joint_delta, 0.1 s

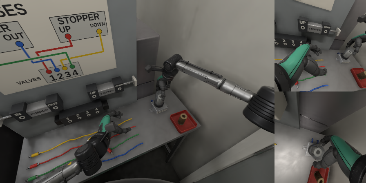R joints 61 30 -72 71 58 -73 37, 537 -150 119, -40 -1 -91, 91 4 -40, 72, tips 15 3 124, 24 90 125, 6 90 125, -10 40 65, -22 40 59. L joints -5 43 -49 131 -27 -55 124, 356 47 151, 40 -65 -65, -85 -52 -1, 62, tips 15 -8 124, 24 -85 125, 6 -85 126, -10 -40 66, -22 -39 60. Torso joints 462. Base. Head -2 47. Camera 80 -3 640, 68 -2 -73, -3 -100 0

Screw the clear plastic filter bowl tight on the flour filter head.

R518495481474581538189501t500500500i500500500m500501500r500500500l501500501 L500500500500500500500501t500500500i500500500m500500500r500500500l500500500 B500500500 E500500
